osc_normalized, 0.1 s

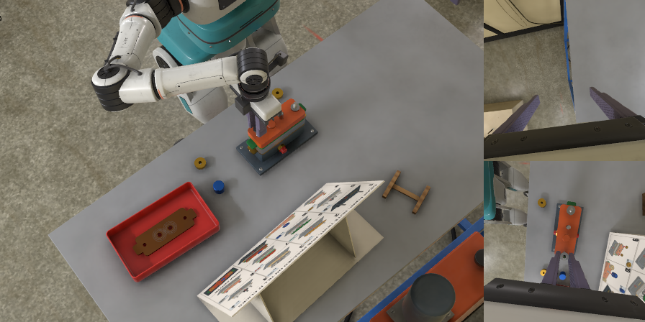R 433 -233 1063, 0 0 -100, 100 -5 0, 21. L 493 453 1059, 0 0 -100, 0 -100 0, 128. Base. Camera 1082 -727 2562, -36 24 -90, 65 76 -6

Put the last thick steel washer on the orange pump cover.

[0.000, 0.000, -0.005, 0.000, 0.000, 0.000, 1.00, 0.000, 0.000, 0.000, 0.000, 0.000, 0.000, -1.00, 0.000, 0.000, 0.000]
